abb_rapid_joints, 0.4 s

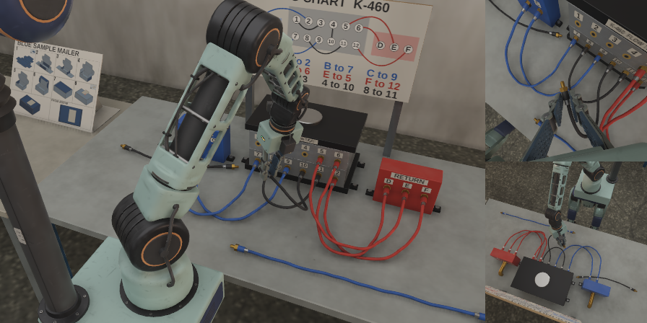R joints 38 28 27 113 2 35 -67, 502 -62 1008, 16 20 -97, 78 -63 0, 18. Torso joints 436. Base. Camera -428 -351 1782, 74 29 -61, 37 -93 0
MoveAbsJ [37.8,28.4,27.2,112.9,1.5,35.3,-66.5], vmax, fine, tool0;
g_MoveTo 17.6;
Set_torso [436.4];
Set_base [0.0,0.0,0.0];

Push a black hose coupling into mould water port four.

MoveAbsJ [28.9,29.6,16.4,106.8,2.8,32.8,-42.6], vmax, fine, tool0;
g_MoveTo 0.3;
Set_base [-0.1,0.1,0.0];
